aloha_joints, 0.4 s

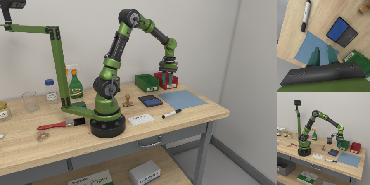R joints 31 20 4 101 -21 70 -46, 361 -196 143, -1 0 -100, 1 100 0, 28. Camera -656 -421 521, 85 34 -40, 37 -93 1
[0.549, 0.351, 0.064, 1.764, -0.362, 1.213, -0.800, 0.29]

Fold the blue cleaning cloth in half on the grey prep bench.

[0.398, 0.527, 0.092, 1.651, -0.361, 1.131, -0.588, 0.29]
